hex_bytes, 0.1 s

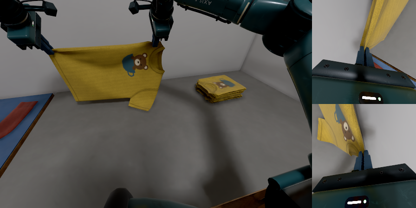R -5 128 559, -16 79 59, -20 -61 77, 4. L -378 128 463, -15 79 59, 19 61 -77, 3. Base. Head -14 39. Camera 1193, 0 63 78, 100 0 0

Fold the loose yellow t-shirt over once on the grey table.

8038857D377D801800FF580076E7DE86D7F080EFFB800800800800800
